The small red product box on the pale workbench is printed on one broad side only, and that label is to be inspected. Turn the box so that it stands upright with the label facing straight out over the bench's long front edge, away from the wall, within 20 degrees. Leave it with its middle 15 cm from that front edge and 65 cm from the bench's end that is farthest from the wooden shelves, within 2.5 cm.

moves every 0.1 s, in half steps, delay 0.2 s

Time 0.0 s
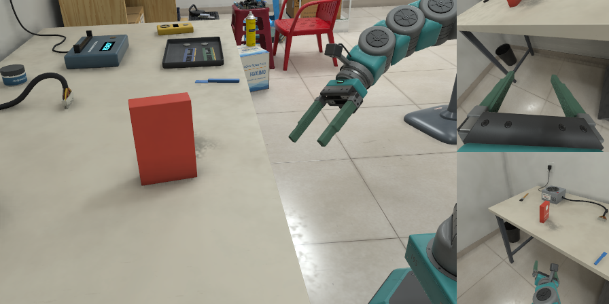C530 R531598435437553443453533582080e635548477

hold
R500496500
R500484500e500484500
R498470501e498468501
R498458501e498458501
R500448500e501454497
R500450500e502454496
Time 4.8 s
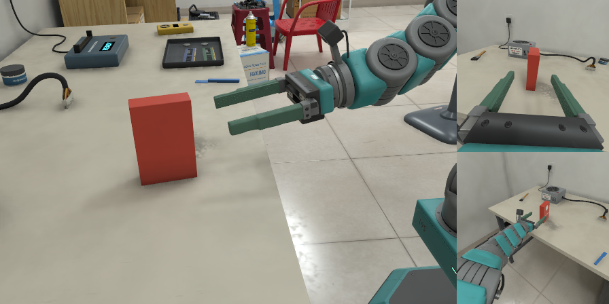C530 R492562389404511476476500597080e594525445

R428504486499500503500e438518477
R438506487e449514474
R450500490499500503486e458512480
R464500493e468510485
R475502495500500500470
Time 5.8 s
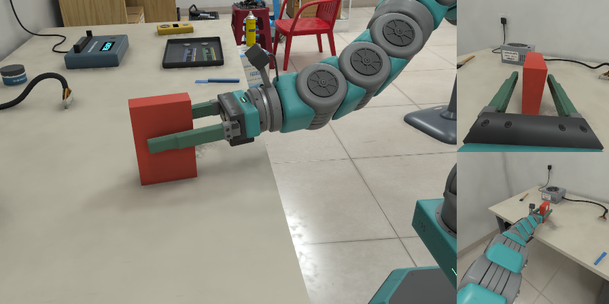C530 R468565383403509477477500597054e575531437

hold
hold
hold
hold
R502490503
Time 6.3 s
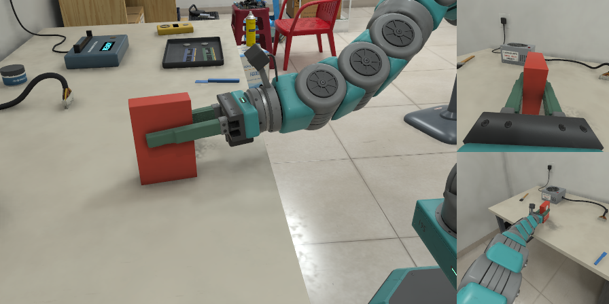C530 R468565383403509477477500597029e575531437

R502482503498500501497
R501476502
R501474502
R504480502
hold
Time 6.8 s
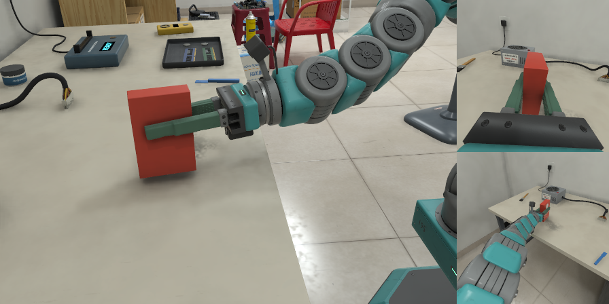C530 R468561383403509477477500597029e577529437

R501498502
hold
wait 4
R504496502
hold
R502496503
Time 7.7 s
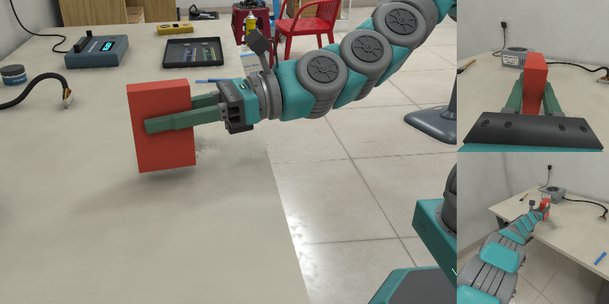C530 R468560383403509477477501597029e577528437

hold
hold
R501498509500506500500
R501496519500514500500
R501496530500524500500
R500496539500532500500e517488443
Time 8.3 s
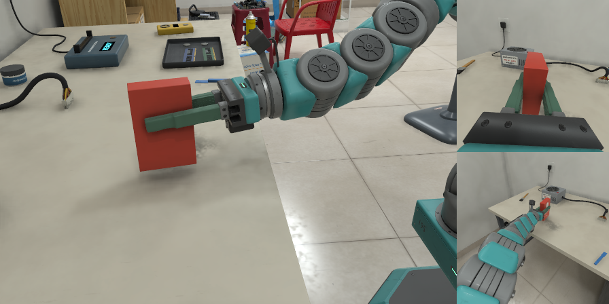C530 R468560384403509480480501598029e578527435

R500496543501534502500e512490439
R501494548501538502500e503496445
R501496548500540500500e494502448
R503498547500540500500e488508450
R504498548500540500500
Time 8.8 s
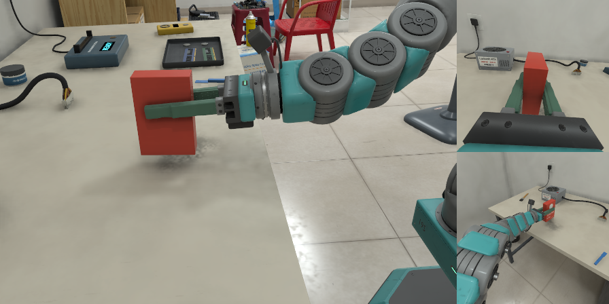C530 R468559395401508509509500600029e580525421

R504498548500540500500
R504496548501540502500
R505496547499542503500
R505500547501542502500
R506498544501540502500
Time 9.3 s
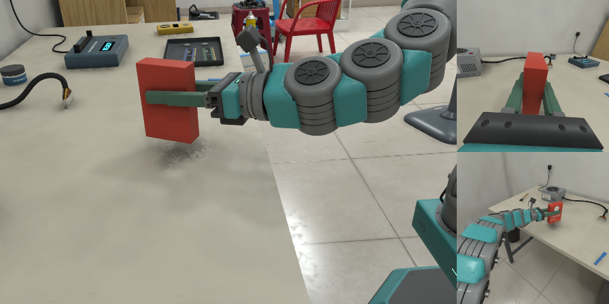C530 R468558408410509543543500590029e574528411

R507498546500540500500
R507500546501540502500
R507500546501540502500
R506500544501540502500
R508500543501540502500
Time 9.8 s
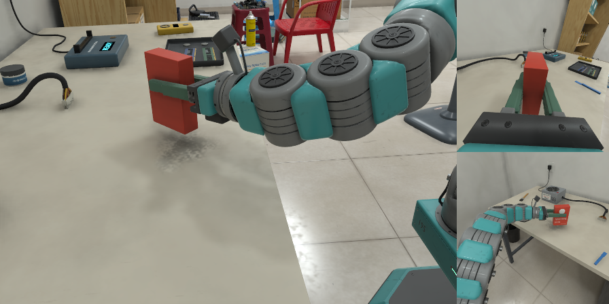C530 R469559420432509572573500569029e565534399

R508500543501540502500
R506500544501540502500
R505504543501538502500
R506506537501534502500
R505508533503530501500
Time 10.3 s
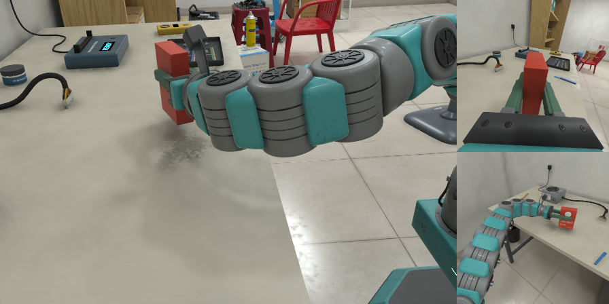C530 R470559431462510592592500538029e552546387

R502510528503524501500
R500510522503520501500
R500512514503514501500
R500514507501508502500
R499512503501504502500
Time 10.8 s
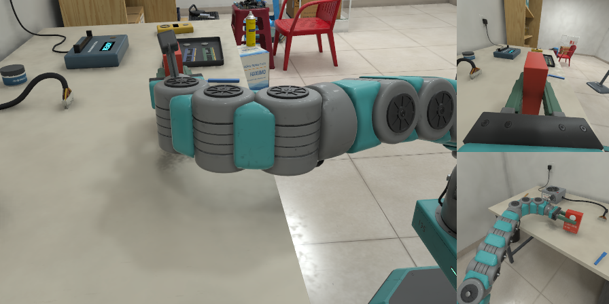C530 R471562438485509598599499515029e540560380

R499508503
hold
hold
hold
R501498502500500500529
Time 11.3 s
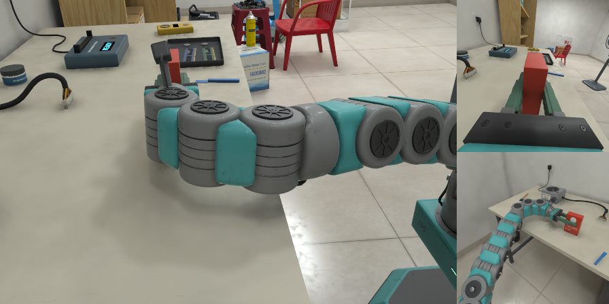C530 R470565438487508599599500513029e539563379

hold
hold
hold
hold
hold
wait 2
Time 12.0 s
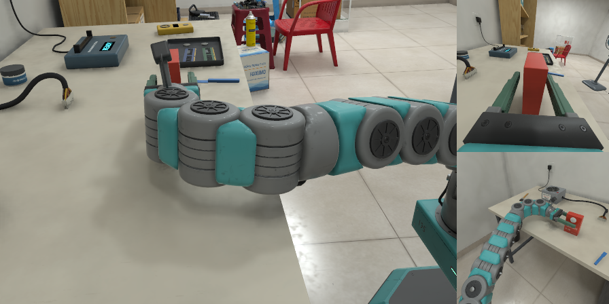C530 R470565438487508599599500513058e538564379

R504498495500500500522e501516487
R507496478500498500500e506528469
R512494458500494500500e517534454
R516494438500488500500e533536442
R520484426500482500500e546538433
